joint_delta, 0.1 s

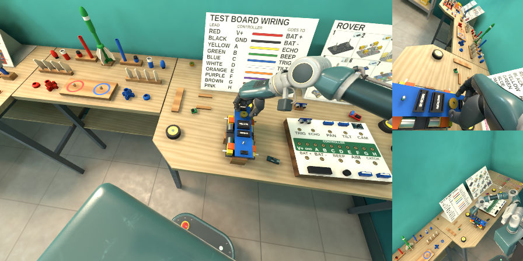R joints 90 30 -100 94 109 -48 -33, 511 56 885, 0 -1 -100, 3 100 -1, 19, tips 15 24 124, 15 71 125, 6 44 74, -10 41 66, -22 39 60. Torso joints 643. Base. Head 28 58. Camera 114 30 1349, 46 25 -85, 48 -88 0

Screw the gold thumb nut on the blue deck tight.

R425451606388567312219499t500500500i500499500m500500500r500500499l500500500 T501 B500500500
